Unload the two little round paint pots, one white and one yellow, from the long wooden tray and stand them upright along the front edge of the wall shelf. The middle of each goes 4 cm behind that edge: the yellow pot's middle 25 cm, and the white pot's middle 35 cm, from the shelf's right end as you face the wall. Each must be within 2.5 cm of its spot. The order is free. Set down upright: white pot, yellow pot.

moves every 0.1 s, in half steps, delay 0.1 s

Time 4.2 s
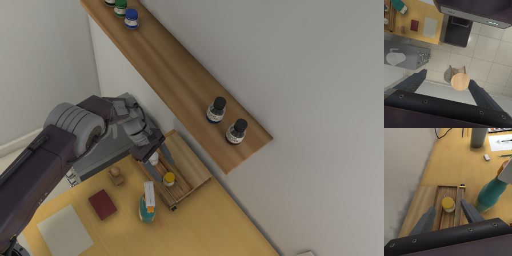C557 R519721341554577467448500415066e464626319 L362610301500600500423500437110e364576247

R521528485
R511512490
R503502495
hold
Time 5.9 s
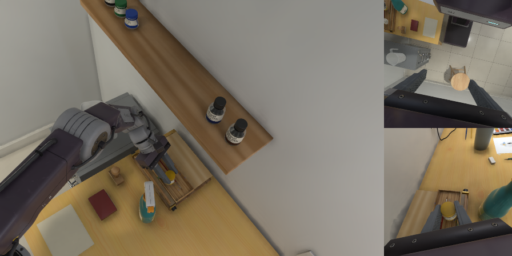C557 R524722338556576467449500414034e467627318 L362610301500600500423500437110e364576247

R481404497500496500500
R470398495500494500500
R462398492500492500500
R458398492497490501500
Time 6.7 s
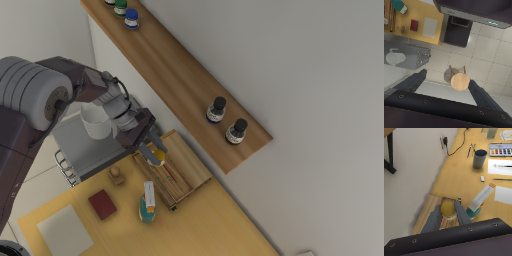C557 R510682337559577476462500408034e457587311 L362610301500600500423500437110e364576247

R472394503498488499500
R479394508497488501500
R483394513497488501500
R488394516500488500500
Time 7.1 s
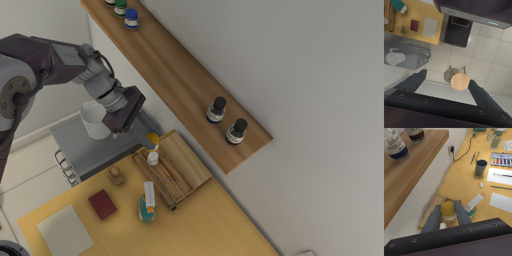C557 R505660339561577481471500404034e450573301 L362610301500600500423500437110e364576247

R492394521500486500500
R499394528500486500500
R506398535498484499500
R520410546499484497500
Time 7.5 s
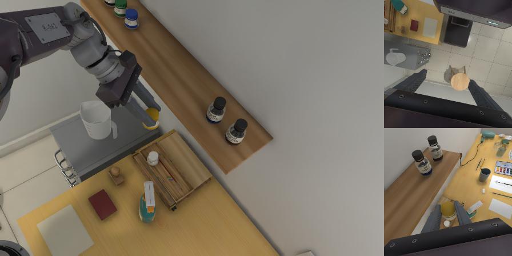C557 R503638344562577487480500402034e447566294 L362610301500600500423500437110e364576247

R538426560501482498500
R550452570501482498500
R558478573501482498500
R555502563501486498500
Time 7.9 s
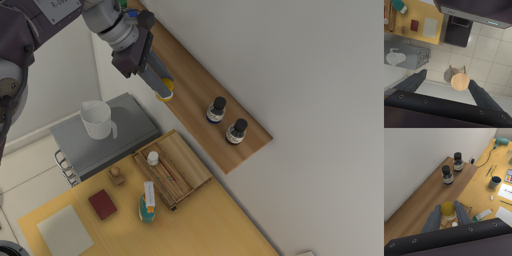C557 R511626357563577495492499400034e450569298 L362610301500600500423500437110e364576247

R540518545502490497500
R523520524502494497500
R509508508
hold
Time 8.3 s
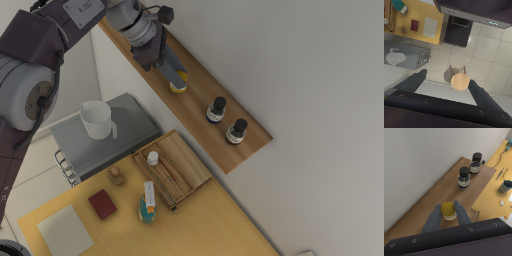C557 R519629366564577499499499400034e455578305 L363610301500600500423500437110e364576247

hold
R500500496
hold
hold
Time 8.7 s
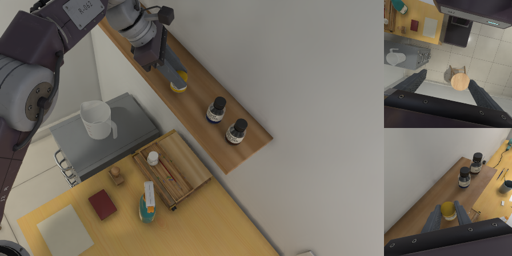C557 R519629366564576499499500400034e455578305 L362610301500600500423500437110e364576247

hold
hold
R500508496
R502520497
R502522497
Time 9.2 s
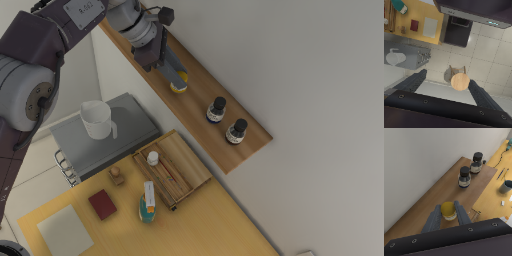C557 R519630366564576499499500400034e455579305 L362610301500600500423500437110e364576247

R501518498
R499512497
R499506494
R499500494
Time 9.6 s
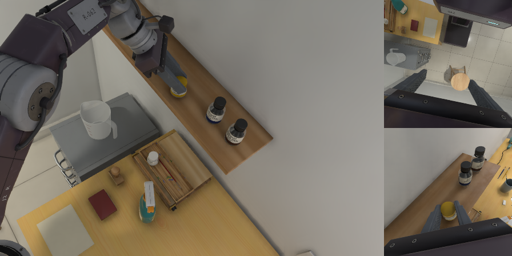C557 R519634366564576499499500400034e455579306 L362610301500600500423500437110e364576247

hold
R499498497
hold
hold
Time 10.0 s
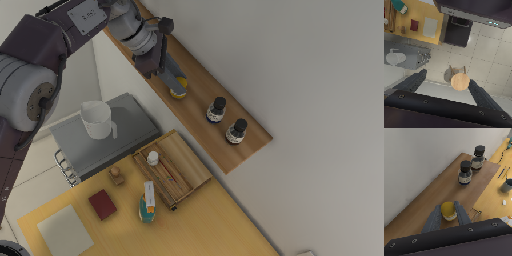C557 R519635366564576499499500400034e455579306 L362610301500600500423500437110e364576247

R499498497500500500532
hold
hold
hold
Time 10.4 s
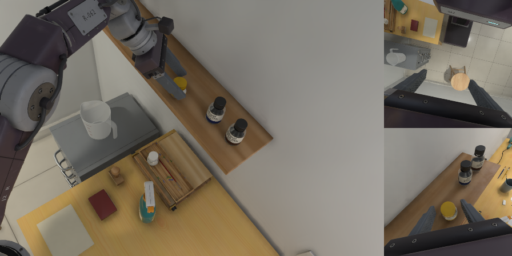C557 R519635366564576499499500400066e455579306 L362610301500600500423500437110e364576247

R489490495
R469474497
R447470490
R429478478502500501500
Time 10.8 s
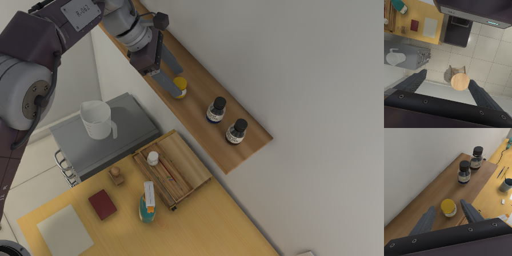C557 R515632366565576499499500400066e454578305 L363610301500600500423500437110e364576247

R420498466501502503500
R415522455500504504500
R421548457500504504500
R434570463498504506500
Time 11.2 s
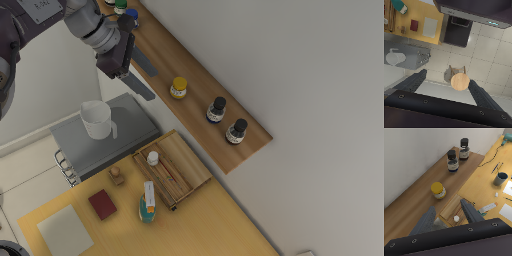C557 R498633359564577499498501400066e446570299 L362610300500600500423500437110e364576247

R450586475498504506500
R466596486500504504500
R482602495500504504500
R493604500500504504500
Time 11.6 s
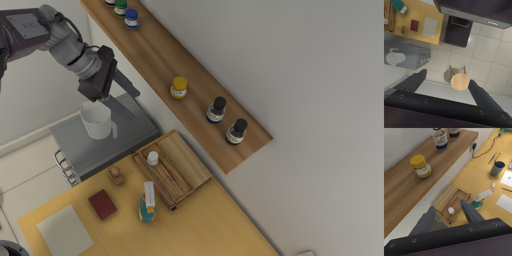C557 R489652355562579497495500400066e442570299 L362610301500600500423500437110e364576247

R499602502500504504500
R502602504501502506500
R507602507502502504500
R510602506502502504500
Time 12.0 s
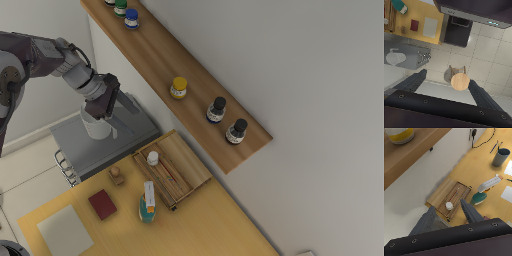C557 R489674357560580495492499400066e443579308 L362610301500600500423500437110e364576247

R511602505
R514600504501500503500
R517598504
R519596503503502502500
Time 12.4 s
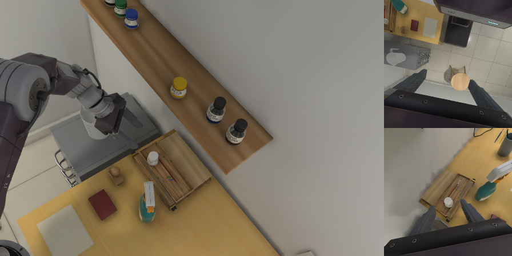C557 R492696358558581494491499400066e446593317 L362610301500600500423500437110e364576247

R522584502
R524566499502500501500
R520542498
R510518499
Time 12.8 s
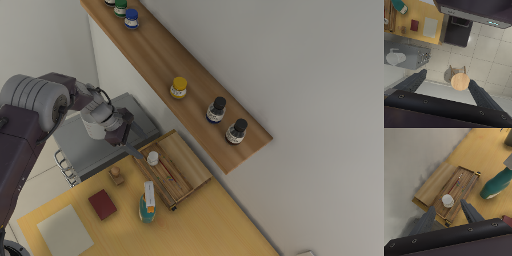C557 R497713359557582493489499401066e450608321 L362610301500600500423500437110e364576247

hold
hold
hold
R517520496
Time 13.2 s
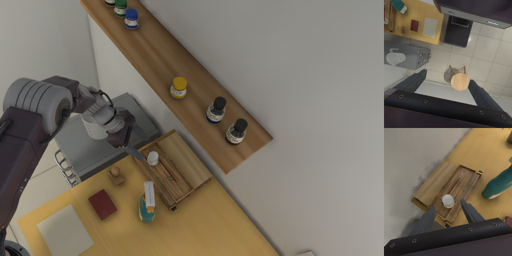C557 R497715359557582494490500401066e451610322 L362610301500600500423500437110e364576247

R533544493
R540554493
R537550495
R529538495
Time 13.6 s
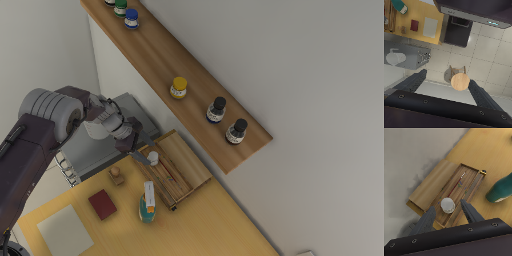C557 R504724358557582493489499401066e454618322 L363610301500600500423500437110e364576247

R520526494
R509512496
hold
hold
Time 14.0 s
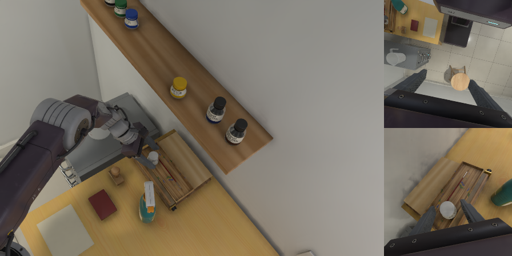C557 R508729358557582494490500401066e457624322 L362610301500600500423500437110e364576247

R499498497500500500460
R499498497500500500460
R499498497502500501460
R499496497502500501466
R499494497
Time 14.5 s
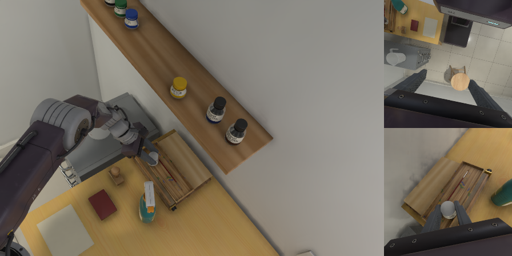C557 R508729358557582494490500401034e457624322 L362610301500600500423500437110e364576247

R499482497
R499464497
R499442497
R498424496
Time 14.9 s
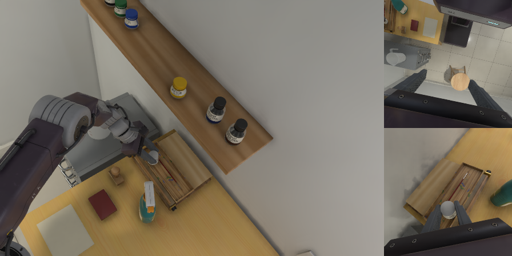C557 R508726358557582495490500400034e457621321 L362610301500600500423500437110e364576247

R490408496498496499500
R482400498498494499500
R475396498498492499500
R471396498500490500500
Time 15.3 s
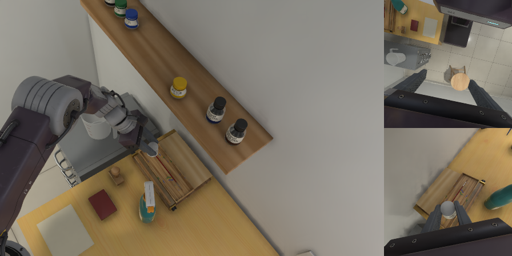C557 R506708358557582496493501400034e455604319 L362610301500600500423500437110e364576247

R469394500500490500500
R470394502497488501500
R470396502497488501500
R472396503500488500500
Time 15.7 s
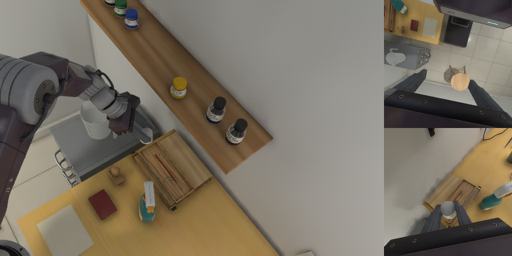C557 R500686359558582501501500400034e451586312 L362610301500600500423500437110e364576247

R472394503500486500500
R473394504498486499500
R474394507498486499500
R475394510500484500500
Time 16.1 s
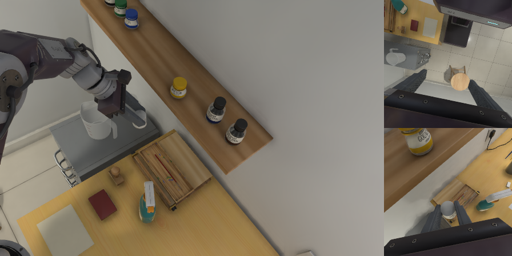C557 R494665360557582507511500401034e446573303 L362610301500600500423500437110e364576247

R478394512500482500500
R483394515500482500500
R491396525500480500500
R501402536500478500500
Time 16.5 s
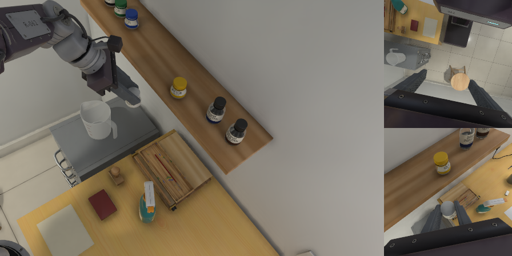C557 R489643363556582514523500403034e443565294 L362610301500600500423500437110e364576247

R520422551500476500500
R538442562500476500500
R553470569501478498500
R556492569501482498500
